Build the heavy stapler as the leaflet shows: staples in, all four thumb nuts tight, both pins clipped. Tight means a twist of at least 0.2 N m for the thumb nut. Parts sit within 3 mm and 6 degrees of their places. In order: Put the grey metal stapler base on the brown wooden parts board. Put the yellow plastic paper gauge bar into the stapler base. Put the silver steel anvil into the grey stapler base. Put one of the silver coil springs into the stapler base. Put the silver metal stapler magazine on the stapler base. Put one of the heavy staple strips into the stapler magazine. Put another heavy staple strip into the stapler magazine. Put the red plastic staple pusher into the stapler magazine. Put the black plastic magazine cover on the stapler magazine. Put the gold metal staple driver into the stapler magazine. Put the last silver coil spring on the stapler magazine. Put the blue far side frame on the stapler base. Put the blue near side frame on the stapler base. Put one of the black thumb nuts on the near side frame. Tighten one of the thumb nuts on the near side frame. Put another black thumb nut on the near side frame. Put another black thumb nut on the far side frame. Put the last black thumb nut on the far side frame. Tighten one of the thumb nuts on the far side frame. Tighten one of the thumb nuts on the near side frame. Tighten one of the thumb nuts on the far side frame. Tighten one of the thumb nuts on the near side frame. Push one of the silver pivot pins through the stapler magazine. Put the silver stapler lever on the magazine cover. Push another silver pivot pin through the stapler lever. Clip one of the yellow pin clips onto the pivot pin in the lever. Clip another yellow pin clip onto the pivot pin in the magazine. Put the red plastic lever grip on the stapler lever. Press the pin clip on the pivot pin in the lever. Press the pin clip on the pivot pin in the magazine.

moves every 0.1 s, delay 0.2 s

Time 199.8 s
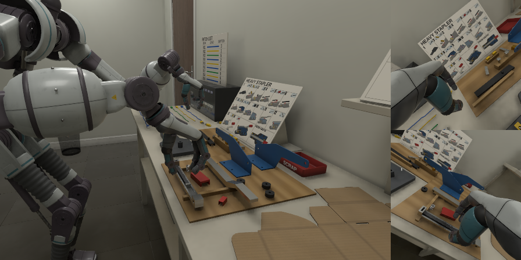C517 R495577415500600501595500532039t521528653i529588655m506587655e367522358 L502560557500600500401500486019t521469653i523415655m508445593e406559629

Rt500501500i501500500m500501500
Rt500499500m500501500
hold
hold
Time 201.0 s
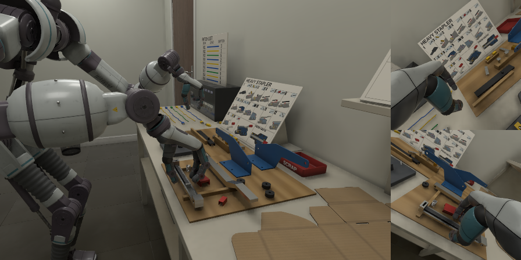C517 R495583415500600500595500532036t521530653i530586655m506586654e367526360 L502560557500600500401500486019t521469653i523415655m508445593e406559629

R500507500
R500505500
hold
hold
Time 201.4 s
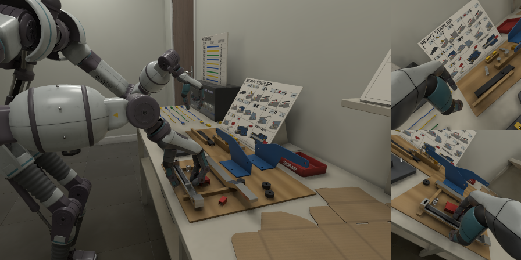C517 R495586415500600500595500532036t521530653i530586655m506586654e367527361 L502560557500600500401500486019t521469653i523415655m508445593e406559629

Rt500501500i500498500m500499500
Rt500505500i500495500m500496500
hold
Ri500495500m500496500
Rt500504500i500495500m500496500
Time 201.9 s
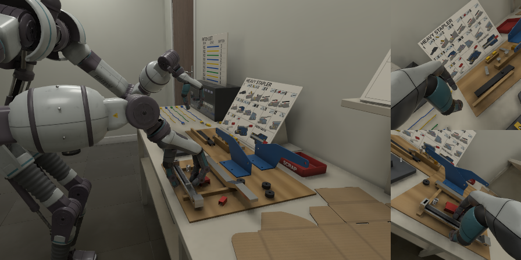C517 R496586415501600500595499532033t521531653i530584655m506585654e366528361 L502560557500600500401500486019t521469653i523415655m508445593e406559629

Ri500495500m500496500
Rt500503500i500499499m500496500
Rt500504500m500496500
Rt500499500i500499500m500501501
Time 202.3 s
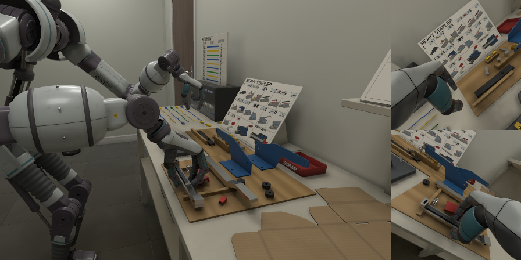C517 R496586415501600500595499532022t522536653i530578655m506580654e366528361 L502560557500600500401500486019t521469653i523415655m508445593e406559629

Rt501509497i499491498m500498499
Rt502520494i499485496m501495498
Rt503528490i499481493m501491496
hold
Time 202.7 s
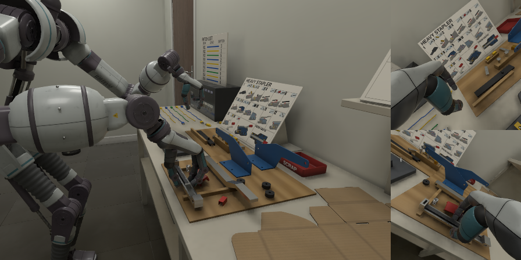C517 R496586415501600500595499532020t522537653i530577655m505578654e366528361 L502560557500600500401500486019t521469653i523415655m508445593e406559629

Ri500481494m500492497
hold
hold
R500499500i499481493
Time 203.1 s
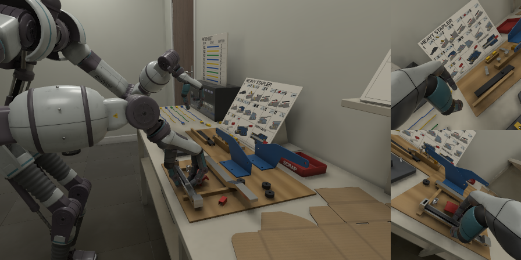C517 R495587415501600500595499532017t522539652i530576654m506577654e366528361 L502560557500600500401500486019t521469653i523415655m508445593e406559629

R500497500
R500494500
R500491500
R500489500
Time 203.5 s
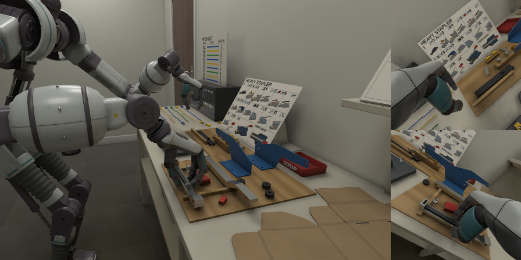C517 R495586415500600500595500532017t522539652i530576655m506577654e366527361 L502561557500600500401500486019t521469653i523415655m508445593e406559629

R500488500
R501487500
R501485500
R500484500
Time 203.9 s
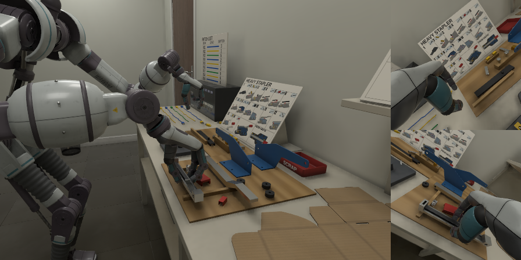C517 R495583415500600500595500532017t522539652i530576655m506577654e367525360 L502560557500600500401500486019t521469653i523415655m508445593e406559629

R500485500
R499490500
R500493500
hold
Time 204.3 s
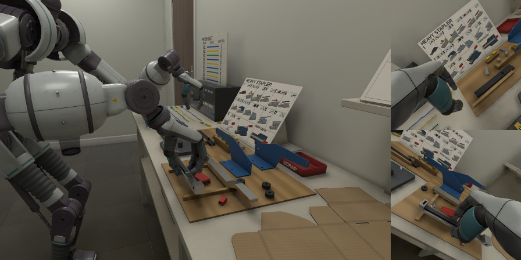C517 R495577415500600500595500532017t522539652i530576655m506577654e367523359 L502560557500600500401500486019t521469653i523415655m508445593e406559629

hold
hold
R499497505
R498494511
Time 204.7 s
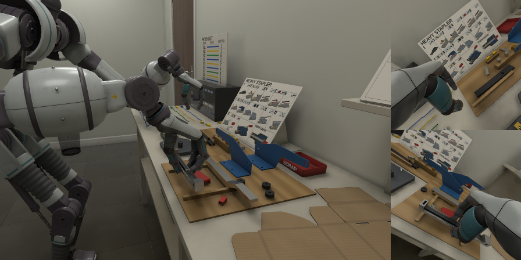C517 R496576415500600500595500532017t522539652i530576655m506577654e367522358 L502560557500600500401500486019t521469653i523415655m508445593e406559629

R497489520
R495487528e509505503
R494489535 Le501498503
R494494539
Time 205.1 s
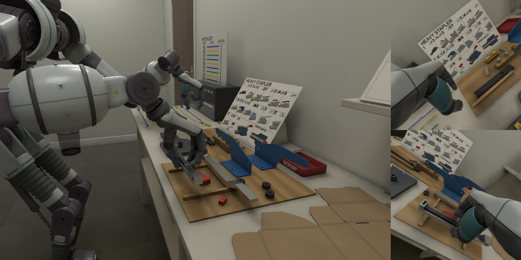C517 R495573421500600500595500532017t522539652i530576655m506577654e369522358 L502560557500600500401500486019t521469653i523415655m508445593e406559629

R495496541
R494499542501499500500
R494500541
R494500539
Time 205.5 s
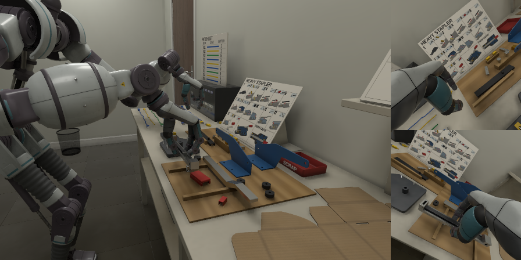C517 R493571437500600500595500532017t522539652i530576655m506577654e374527361 L502560557500600500401500486019t521469653i523415655m508445593e406559629

R493500539
R493500540501499500500
R494500541
R494500541
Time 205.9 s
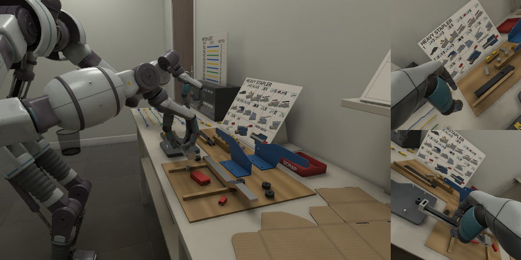C517 R490571453500600501595499533017t522539652i530576655m506577654e380535367 L502560557500600500401500486019t521469653i523415655m508445593e406559629

R494499540501500500500
R494499540
R494499540
R494499541
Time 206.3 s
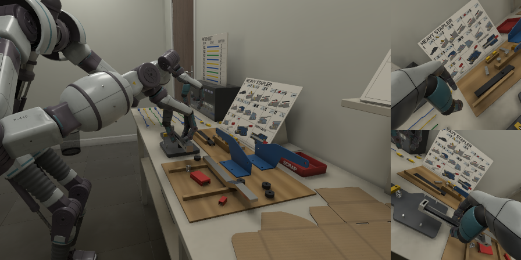C517 R488571469500600502594499533017t522539652i530576655m506577654e387545376 L502561557500600500401500486019t521469653i523415655m508445593e406559629

R494499541501499499500
R494498541t502525491i499480492
R493499541
R493500540
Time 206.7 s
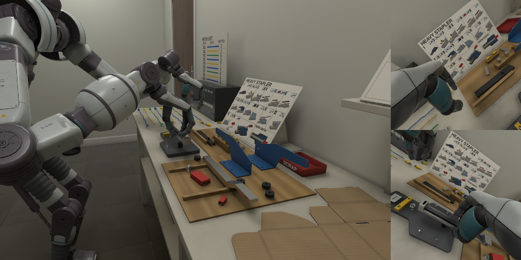C517 R486571486501600503594498534017t522539652i530576655m506577654e395555387 L502561557500600500401500486019t521469653i523415655m508445593e406559629

R494502535
R494504528
R495505519
R496505513
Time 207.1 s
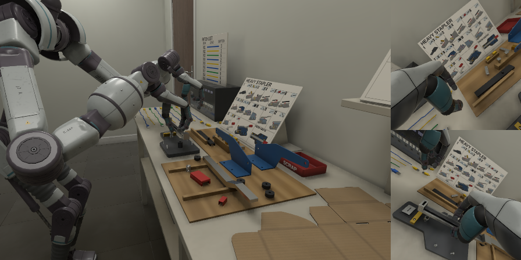C517 R484571501501600503594498534017t521539652i530576654m506577654e402562399 L502561557500600500401500486019t521469653i523415655m508445593e406559629

R496505510
R496506509
R496506509
R497505508
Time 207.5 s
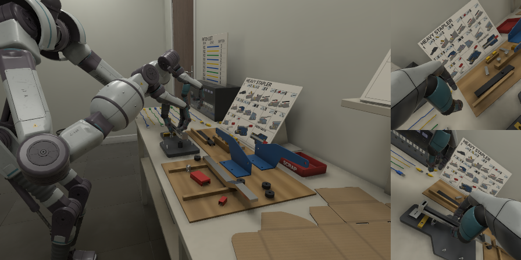C517 R482574507501600503594498534017t521539652i530576654m506577654e403566405 L502560557500600500401500486019t521469653i523415655m508445593e406559629

R498504506
R499502503
hold
hold
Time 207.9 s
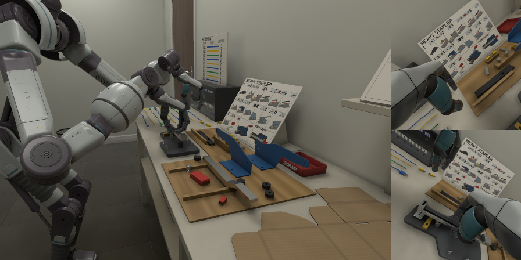C517 R481576510501600503594498534017t521539652i530576654m506577654e403568407 L502560557500600500401500486019t521469653i523415655m508445593e406559630

R499501500
R499502501
R498503501501500499500t504525491
R499503500501501499500
R498503500
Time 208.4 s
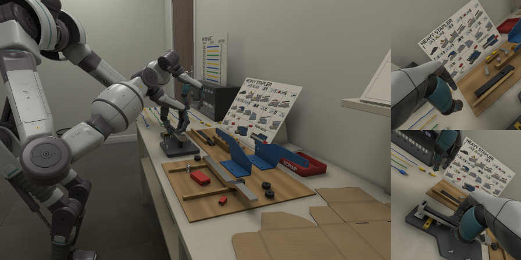C517 R481577510501600503594498534017t521539652i530576654m506577654e402568407 L502560557500600500401500486019t521469653i523415655m508445593e406559630

R499502500
R499503501
R500503500
R500503500
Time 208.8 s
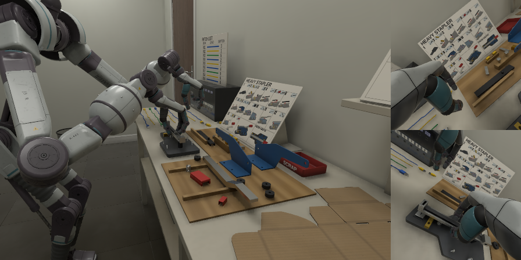C517 R480578510502600504594497533017t521539652i530575654m506577654e400569407 L502560557500600500401500486019t521469653i523415655m508445593e406559630

R500503500
R500503500
R500502500
R499502500
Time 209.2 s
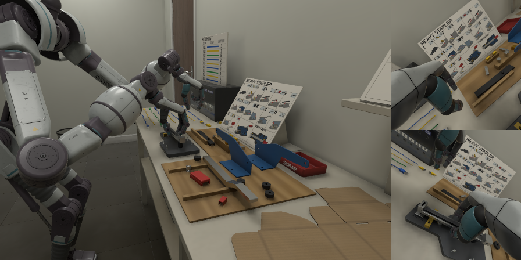C517 R480580510502600503594497533017t521539652i530575654m506577654e400569407 L502560557500600500401500486019t521469653i523415655m508445593e406559630

hold
hold
hold
R500500500
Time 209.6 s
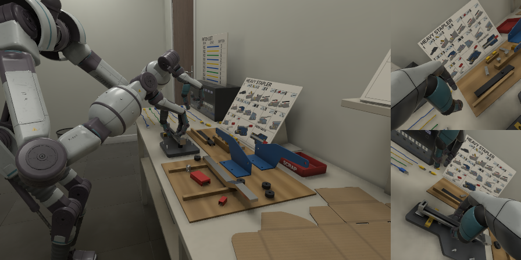C517 R480580510502600503594497533017t521539652i530575654m506577654e399569407 L502561557500600500401500486019t521469653i523415655m508445593e406559630

hold
R500501500
R500502501
hold
R499503500
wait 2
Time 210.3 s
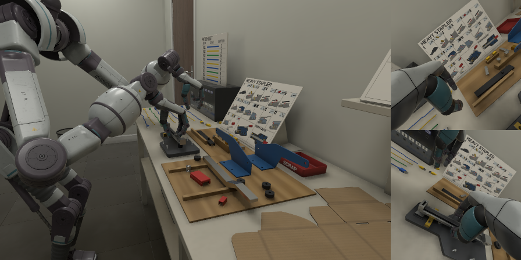C517 R480581510502600504594497533017t521539652i530575654m506577654e399569407 L502560557500600500401500486019t521469653i523415655m508445593e406559629

hold
R500504500t502513497i499490497m500496499
Rt499500500i500499500m500499500
Rt500499500i500501500m500501500
R499504500
Rt501500500i500501500m500501500
Rt500499500m500501500
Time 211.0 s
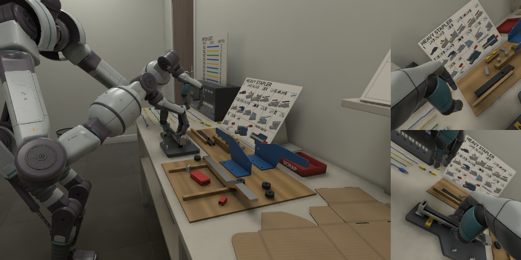C517 R480581510502600504594497533020t521537653i530577655m505578654e399569407 L502560557500600500401500486019t521469653i523415655m508445593e406559630

R500500500t500495500i500505500m500505500
Rt500491500i500511499m500510500
Ri500512499m500510500
Ri500507500m500505500
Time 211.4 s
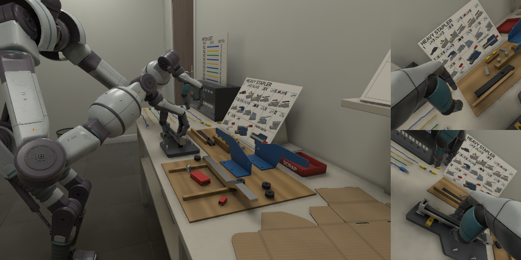C517 R480582510502600504594497533026t521534653i530580655m505582654e399569407 L502560557500600500401500486019t521469653i523415655m508445593e406559630

Ri500501500
hold
Ri500499500
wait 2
R500497500 L501501498500498500500t500496500i500503500
R499493500 L503502496500495500500t500495500i501504500
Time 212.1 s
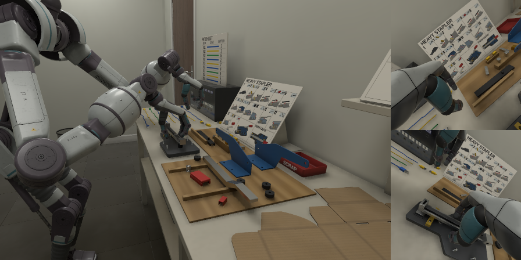C517 R480582510502600504594497533041t521528653i530588654m505589654e399569407 L502560557500600500401500486019t521469653i523415655m508445593e406559630

R499487500 L507503491500490500500i501505500
R500482500 L510504488501486499500i500502500
R501479497 L512504485501484499500t500495499i500505499m500500498
R501476492500500500500 L512505485501483499500t499500500i499500500m500501500
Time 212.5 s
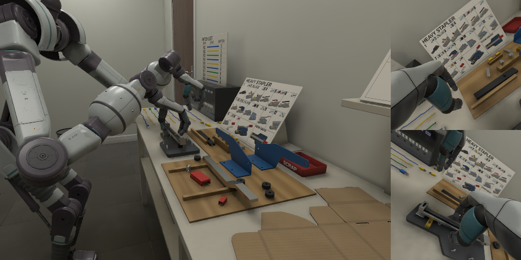C517 R480578510502600504594497533041t521528653i530588654m505589654e400569407 L504561555500600500403500477012t522464653i523419655m508445593e408560626

R501472482 L511505484501483499500t500496499i500504499m500500499
R501468473 L511505484501482499500t500502501i500499501m500500501
R501467468 L512505483502482499500
R501468468 L512506483502483500500m500500501e517496471
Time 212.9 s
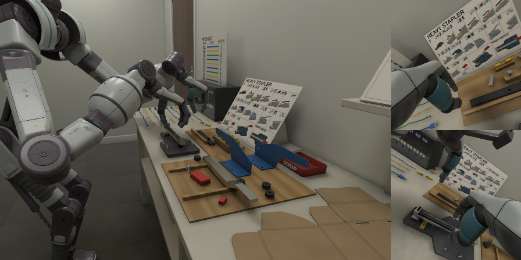C517 R480568505503600504594496533041t521527653i530588654m505589654e403566405 L508563549501600500411501454008t521462653i523421654m508446592e414562614

R501476474 L510505487501487500500e517489485
R501484482 L507503492501490500500e517484500
R500490487 L506501492500493499500e522472514
R500490488 L506500488500495499500e532451528
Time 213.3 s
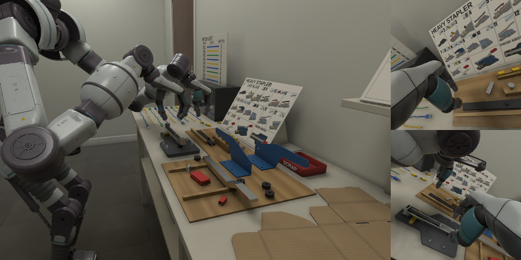C517 R480556493503600504594496533041t521527653i530588654m505589654e403558396 L513565543501600502423502437011t521464654i523420655m508446593e420560603

R501489486 L506501494500494499500e537432537
R502490476499500500500 L506504497500489500500e533441522
R502491465499499501500 L509506494500484501500e531449502
R502491456 L511505485499483501500e533450487
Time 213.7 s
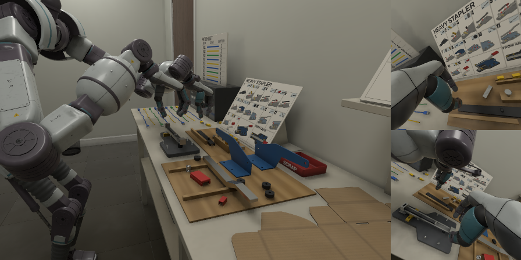C517 R481552488503600504594496533041t521527653i530588654m505589654e403555392 L515566540503600504429505429011t521464654i523420655m508446593e432542612

R501490452499499501500 L513502483500483500500e532449481
R501491453 L512504484500482500500e527457475
R502490455499500501500 L512505485500482500500e523465470
R503490458499499501500 L512508486500484500500e517477469
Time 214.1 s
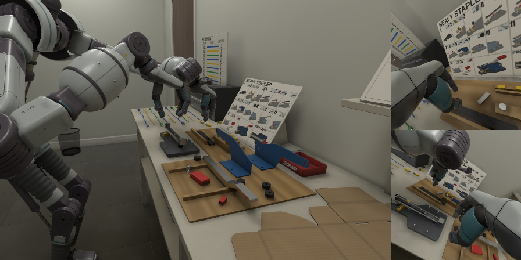C517 R481548470501600502594498534041t521527653i530588654m505589654e395546379 L519569535502600504448505415011t521464654i523420655m508446593e445522609

R503491461499499501500 L511512486500488500500e511490470
R502494469 L509516487500492500500e507494476
R502495478 L508517490e506491482
R500498489499500500500 L506519493e506490487
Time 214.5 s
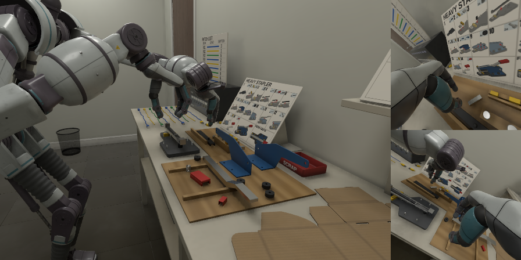C517 R482544453500600501594499535041t521527653i530588654m505589654e385536369 L524573529502600505467505406011t521464654i523420655m508446593e451512597

R500499496 L506518494e505490489
L504515495
L503509496
L501506498
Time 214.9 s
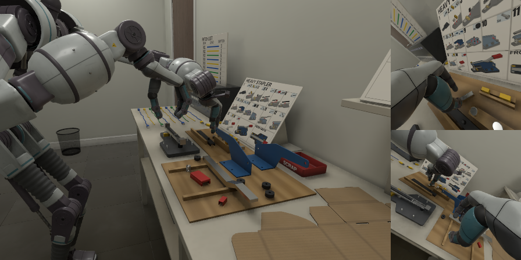C517 R482543449500600500594500535041t521527653i530588654m505589654e381533366 L526580526502600505469505405011t521464654i523420655m508446593e454509591

hold
L500500500
hold
hold
hold
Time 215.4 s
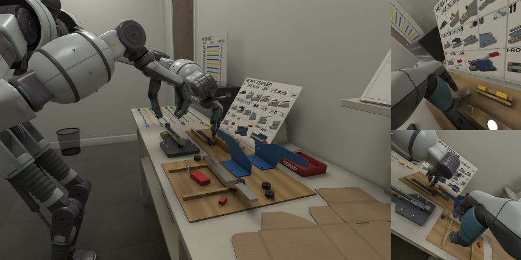C517 R482543449500600500594500535041t521527653i530588654m505589654e381533366 L527582525502600505469505405011t521464654i523420655m508446593e454509589

L500501500
L500502500
L500505500
L500507500e501500498
L501508500500499500500
L501507500
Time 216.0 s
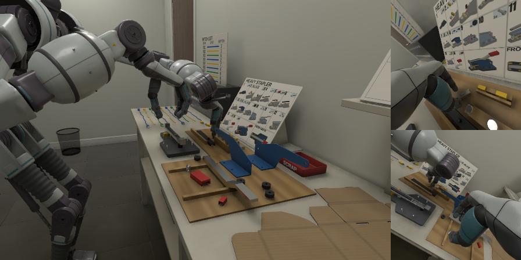C517 R482543449500600500594500535041t521527653i530588654m505589654e381533366 L527583525502600505469505405011t521464654i523420655m508446593e454510589

L501506500
L500506500
L500505500
L500505500
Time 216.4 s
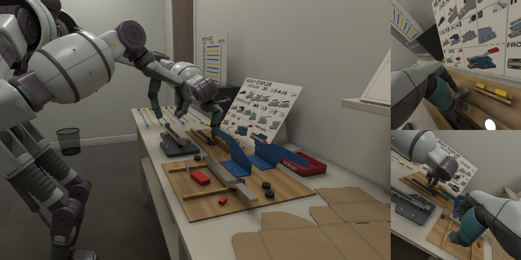C517 R482543449500600500594500535041t521527653i530588654m505589654e381533366 L527586525502600505470505405011t521464654i523420655m508446593e454510588

L500504501
hold
L500505501
Lt500500499
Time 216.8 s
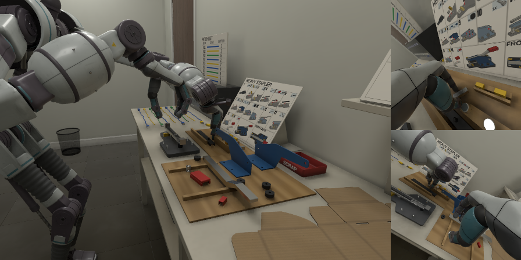C517 R482543449500600500594500535041t521527653i530588654m505589654e381533366 L527587525502600504470505405011t521464654i523420655m508446593e453511588

hold
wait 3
Lt500498501i500505500
Lt500497501i500506500
Li501507500
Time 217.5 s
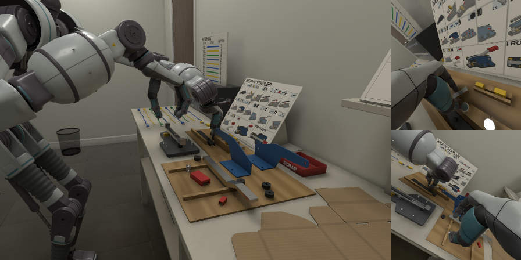C517 R482543449500600500594500535041t521527653i530588654m505589654e381533366 L527587525502600504469504405011t521464653i523420655m508446593e453511588

Lt500495500i501507500
Lt500493500i501507500
Li501507500
Lt501492499i501506499
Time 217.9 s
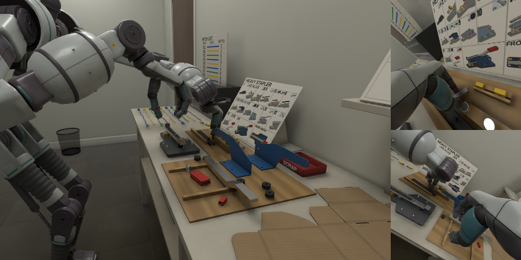C517 R482543449500600500594500535041t521527653i530588654m505589654e381533366 L527587525502600504469504405005t521463654i524428656m508446593e453511588

L500505502t501494498
Lt501490497i501508497m500500497
Lt501486496i501510496m500501496
hold
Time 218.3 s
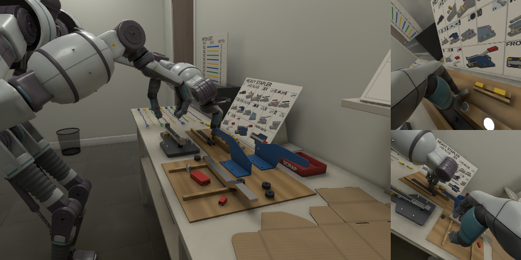C517 R482543449500600500594500535041t521527653i530588654m505589654e381533366 L527587525502600504469504405003t521462654i525432656m508446593e453511588

Li502510496m500500496
Lt502486496i502510497m500500496
Lm500500496
Lm500500496
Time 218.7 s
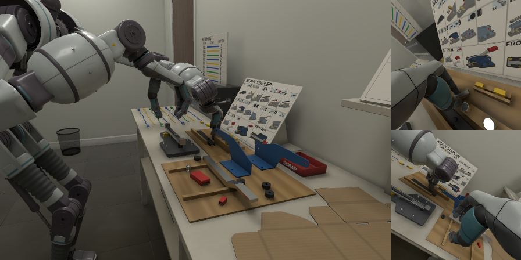C517 R482543449500600500594500535041t521527653i530588654m505589654e381533366 L527587525502600504469504405001t521461654i525433655m508446588e453511588

hold
L500503502i501511496m500500496
L500501502
L500497502m500499497
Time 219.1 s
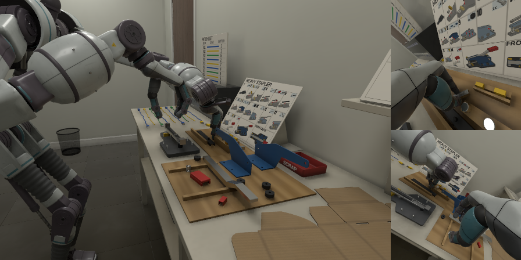C517 R482543449500600500594500535041t521527653i530588654m505589654e381533366 L527587525502600504469504405001t521460653i525432656m508446583e453511588

L500492501
L500488500
L500486499m500499499
L500487499
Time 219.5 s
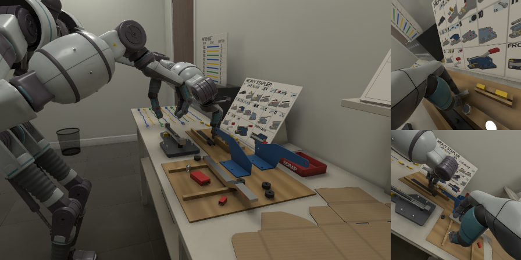C517 R482543449500600500594500535041t521527653i530588654m505589654e381533366 L527585525502600505470505405001t520460653i525432655m509445580e453511588

L500489500
L500493500e502493500
L500496500
L500498500
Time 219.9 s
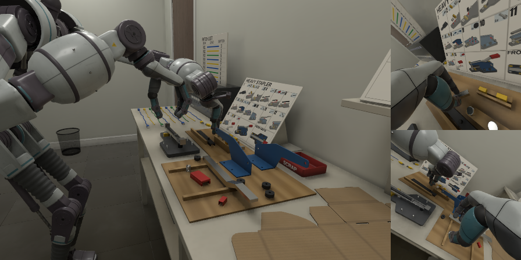C517 R482543449500600500594500535041t521527653i530588654m505589654e381533366 L527580525502600505470505405002t520460653i525432655m508444579e454509589

hold
hold
L496496501e501495503
L489492501e502488508
L479484502e503477514
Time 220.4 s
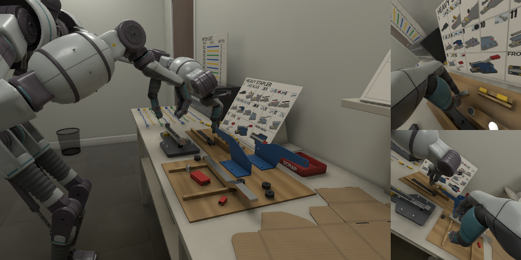C517 R482543449500600500594500535041t521527653i530588654m505589654e381533366 L527580525502600505470505405002t520460653i525432655m508444579e454507589

L470481502500501500500e503468518
L465483503500506500500e502461522
L463491504500512501500e500467526
L464496504500516501500
